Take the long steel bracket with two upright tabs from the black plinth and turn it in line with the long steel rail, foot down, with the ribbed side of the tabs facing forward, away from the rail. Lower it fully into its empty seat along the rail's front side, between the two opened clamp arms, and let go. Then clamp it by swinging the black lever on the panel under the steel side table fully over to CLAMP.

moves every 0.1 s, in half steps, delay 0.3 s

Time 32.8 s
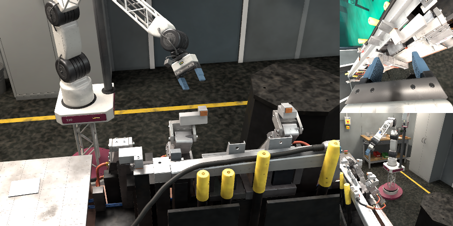C535 R516704588539566436425564520070e387622724

R406538531514520478500
R405544525514520478495
R406548522514522478500
R406550522514522478500
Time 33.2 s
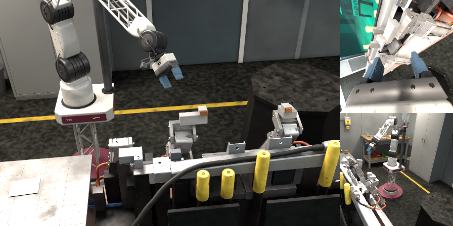C535 R496710597542565436442573536067e373619736

R408552521514522478500
R407552519514522478500
R407550517512524479500
R407550519512524479503
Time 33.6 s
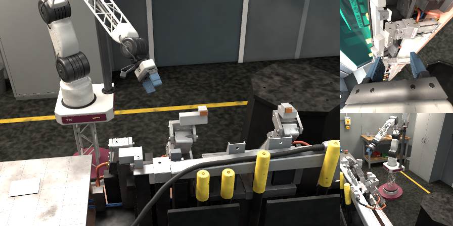C535 R476720602543564436462577551062e364620744

R406550520513524476500
R406550520513526476500
R407550519512526479495e485484516
R408550517512526479500e493474508
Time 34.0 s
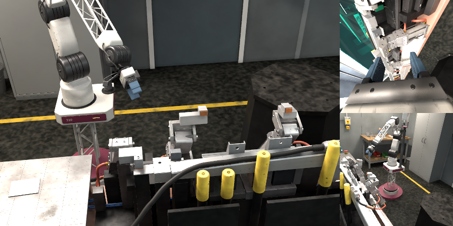C535 R456731607543562434485576563062e357619751

R408552517511526477500e495478504
R408548517509526478505e493488508
R410548516509528478500
R412552515511528477500
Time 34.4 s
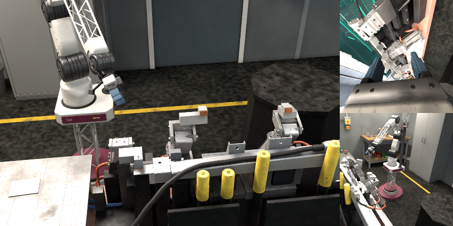C535 R436742611540561432511571570065e355615753

R415552511509528478500
R417554511510528480500
R418556508510528480500
R419560507509530478500
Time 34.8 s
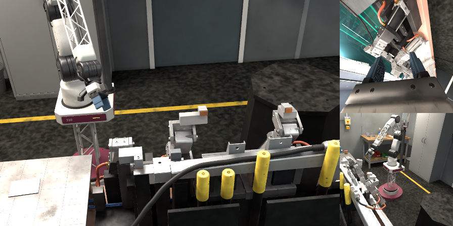C535 R416753615537559429537561570060e354614754

R421560506509530478500
R423560505509530481500
R425560504509530481500
R425560504509530481500
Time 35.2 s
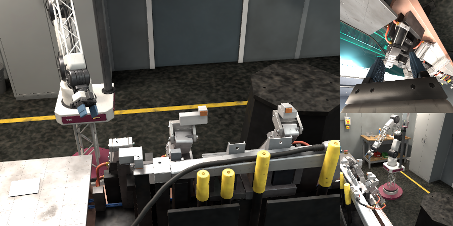C535 R399765617531559425560548563060e355616749

R425558504509530481500
R425558504506530480500
R428560501506530480500
R428562498506530480500
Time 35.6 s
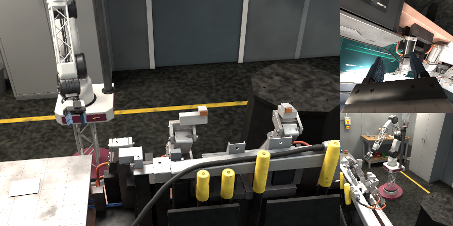C535 R383778618523560423579534551060e356618740

R431564495506530480500
R437568488506530480500
R445568482506528480500
R454566477505524482500
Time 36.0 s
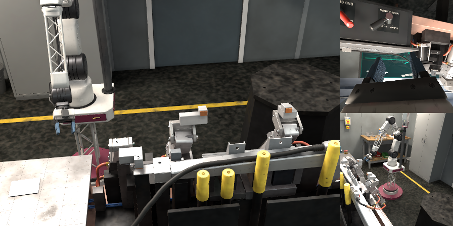C535 R367791618516560422593518533060e354622726

R467554478503520488500
R478538482502514490500
R489520492
R496506497
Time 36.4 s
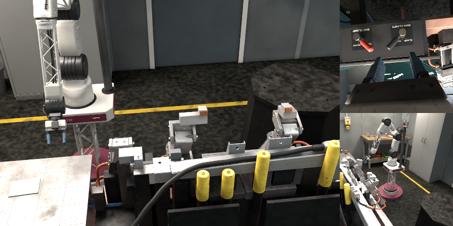C535 R356805614510561422599503515060e352630709

hold
hold
R502506481
R504514463
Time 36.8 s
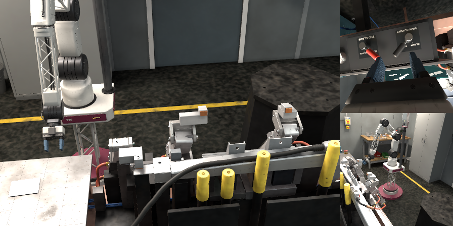C535 R354809612508561422599500510060e351631705

R505518449
R504520443
R507520444
R509520449
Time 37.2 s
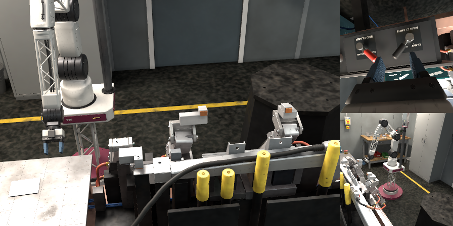C535 R354811605508561422599500510060e351634699

R517512461
R527502476
R536490492
R545482501
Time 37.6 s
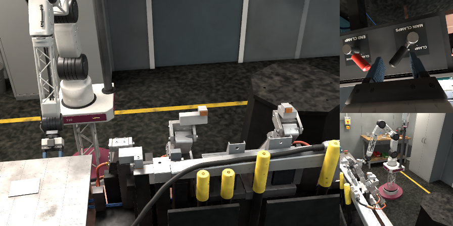C535 R356815594508562422599500510060e353638690

R555486503
R557492504
R555500503
R551500505
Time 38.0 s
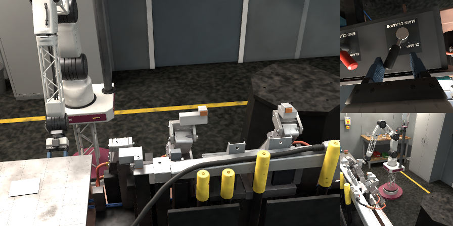C535 R365811594507561421600501510061e357636693

R546502505
R540504505
R533508504
R528512502
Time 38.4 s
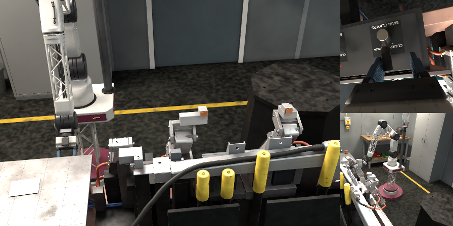C535 R375811595507561421600501510061e363636694

R522512501
R518512500
R511508499
hold
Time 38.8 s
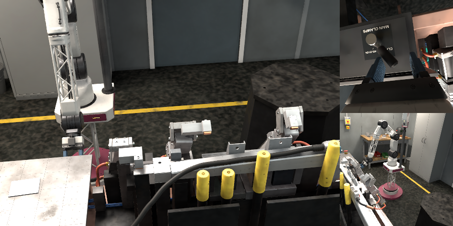C535 R381813595507562422600501510060e366637693

hold
hold
hold
hold
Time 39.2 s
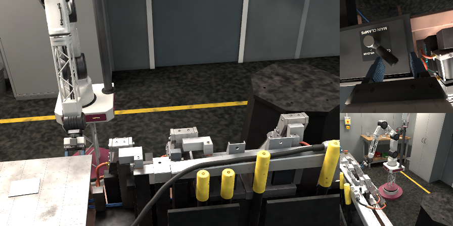C535 R382813595507561421600502510062e367638692

R499494507
R491484518500500496504
R482474528
R479468541501500497519
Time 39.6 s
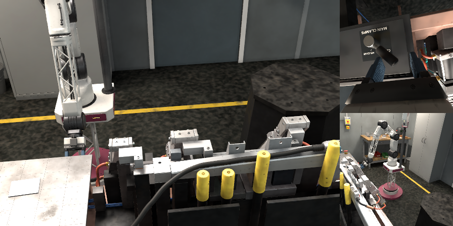C535 R382813596507562421600502510060e366637693

R483464557
R486464569500500500519
R486470569e487468566
R488474559500500500505
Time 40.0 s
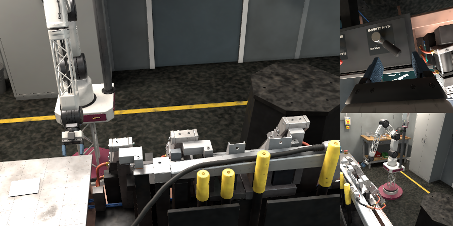C535 R378806605508562422600500510079e363632704

R490480544
R493486532
R497492517
hold
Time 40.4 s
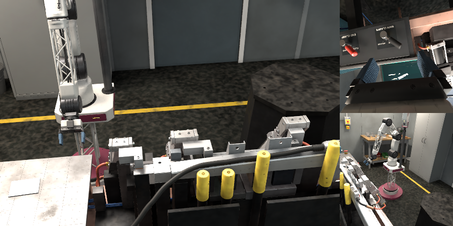C535 R376801618508561422600500510094e361626717

hold
hold
hold
hold
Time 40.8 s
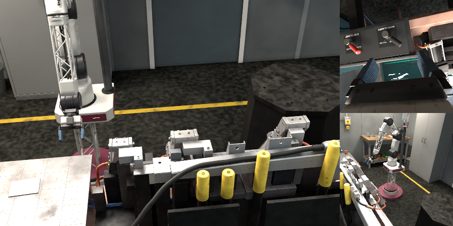C535 R375800620508562422600500510094e360625720

hold
hold
hold
hold
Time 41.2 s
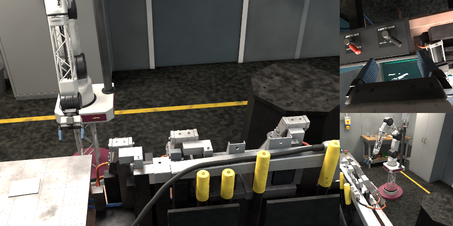C535 R375800620508562422600500510094e360625720

hold
hold
hold
hold
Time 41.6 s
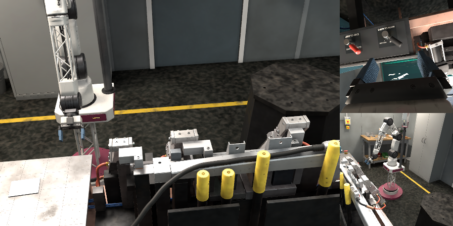C535 R375800620508562422600500510094e360625720

done
